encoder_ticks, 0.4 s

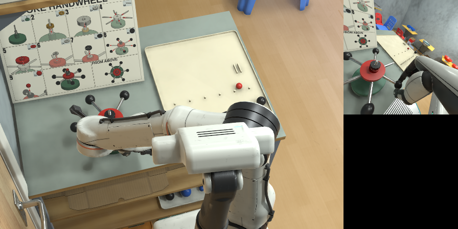R joints -49 1 130 -61 82 116, 398 178 985, 8 3 -100, 36 -93 0, 10, tips 22 44 176, 22 88 178, 10 64 89, -14 61 79, -31 59 72. Torso joints 540. Base. Camera -352 344 2333, 51 -19 -84, -30 -95 3
1491,2055,3532,1358,2977,3367,10,22,44,176,22,88,178,10,64,89,-14,61,79,-31,59,72,540,0,0,2048

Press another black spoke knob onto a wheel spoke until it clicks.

1498,2064,3520,1355,2975,3358,0,23,53,174,24,78,175,10,64,89,-14,61,79,-30,59,73,540,0,0,2048
